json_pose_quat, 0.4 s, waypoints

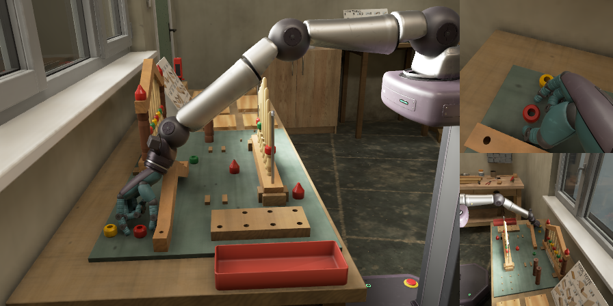R 779 174 32, -14 50 -85, 98 -1 -17, 27, tips 15 17 124, 15 76 126, 6 43 74, -10 41 66, -21 39 60. Base. Camera 583 987 510, -2 -94 -35, -100 3 -3
{"arm": {"position": [0.779, 0.174, 0.032], "rotation": [0.242, -0.700, -0.660, -0.125], "gripper": 0.027, "thumb": [0.015, 0.017, 0.124], "index": [0.015, 0.076, 0.126], "middle": [0.006, 0.043, 0.074], "ring": [-0.010, 0.041, 0.066], "little": [-0.021, 0.039, 0.060]}, "base": [0.000, 0.000, 0.000]}

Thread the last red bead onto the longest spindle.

{"arm": {"position": [0.779, 0.176, 0.027], "rotation": [0.241, -0.701, -0.660, -0.125], "gripper": 0.020, "thumb": [0.015, 0.022, 0.124], "index": [0.014, 0.069, 0.125]}}
